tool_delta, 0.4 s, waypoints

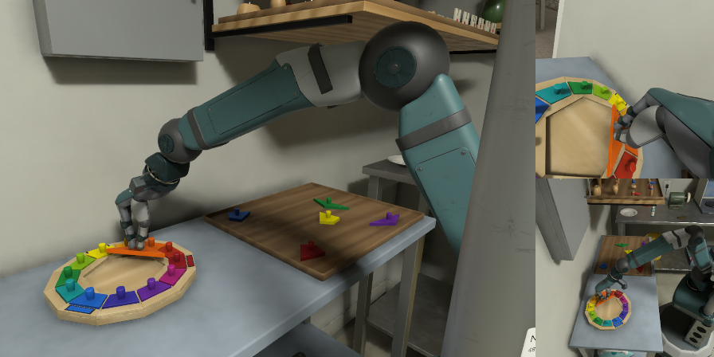R -254 309 618, -3 100 -5, -84 0 55, 2, tips 14 35 124, 23 48 125, 7 58 126. Base. Camera 367, 0 28 96, 100 -1 0

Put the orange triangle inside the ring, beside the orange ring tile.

R499499508499506508498t500506498i501504500m500495498 B500500500
